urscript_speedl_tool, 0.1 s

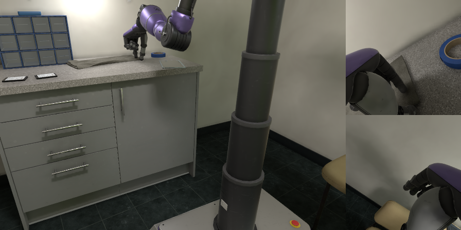R 844 -97 1244, 0 100 0, 89 0 46, 168, tips 26 -18 216, 37 182 218, 7 183 219, -22 184 213, -49 181 180. L -244 292 1777, -4 100 5, 63 7 -77, 22, tips 27 -48 218, 26 -117 220, 11 -76 130, -17 -70 116, -37 -68 104. Camera 1231, 0 39 92, 100 0 0

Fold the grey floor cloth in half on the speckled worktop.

speedl(in_tool([0.000, 0.000, 0.000, 0.00, 0.00, 0.00]), a=5) # right
rq_move(0) # right
set_thumb([0.000, 0.000, 0.000]) # right
set_index([0.000, 0.000, 0.000]) # right
set_middle([0.000, 0.000, 0.000]) # right
set_ring([0.000, 0.000, 0.000]) # right
set_little([0.000, 0.000, 0.000]) # right
speedl(in_tool([-0.001, 0.013, -0.001, 0.00, 0.00, 0.00]), a=5) # left
rq_move(231) # left
set_thumb([0.001, -0.013, 0.000]) # left
set_index([0.011, 0.023, -0.002]) # left
set_middle([0.000, 0.000, 0.000]) # left
set_ring([0.000, 0.000, 0.000]) # left
set_little([0.000, 0.000, 0.000]) # left
